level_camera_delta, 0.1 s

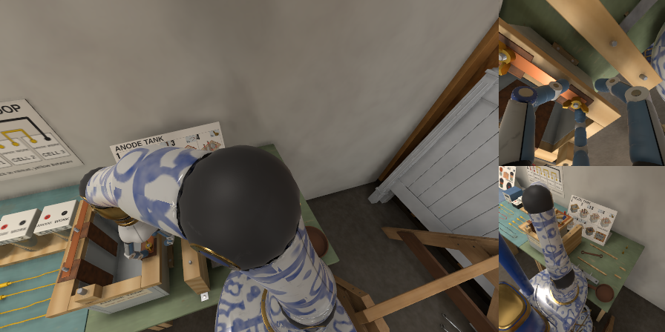R -259 550 218, 2 100 0, 47 -1 -88, 47, tips 0 -29 147, 26 15 146, -32 15 147. Base. Camera 774, 0 74 67, 100 0 0

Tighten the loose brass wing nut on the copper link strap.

R485499494500473502497t500498500i500499500m506500499 B500501502
